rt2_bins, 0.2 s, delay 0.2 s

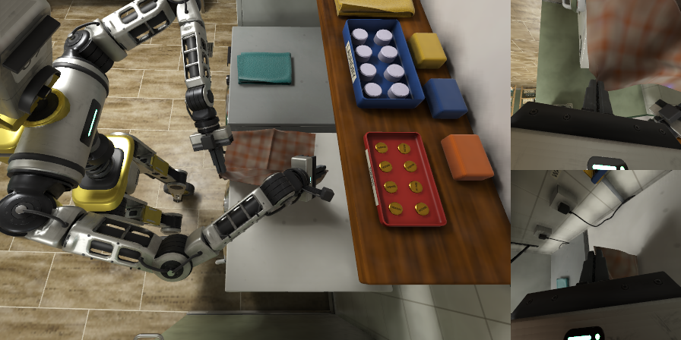R 695 -63 1077, 68 46 -58, 6 -81 -58, 2. L 403 -48 1047, 23 -71 -67, 96 7 26, 2. Camera 498 -315 1701, 1 37 -93, 100 0 1

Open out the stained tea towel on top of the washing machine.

0 133 102 102 114 126 123 248 133 101 105 120 129 128 255
